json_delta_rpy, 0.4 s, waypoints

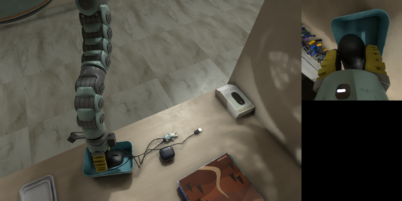R 55 -399 71, -12 -36 -93, 30 88 -38, 56. Camera 145 -676 747, 20 53 -83, 91 -41 -4

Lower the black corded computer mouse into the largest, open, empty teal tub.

{"arm": {"position": {"x": -0.8, "y": -0.8, "z": -10.3}, "rotation": {"roll": -0.1, "pitch": 0.0, "yaw": 0.0}, "grip": 0.54}}
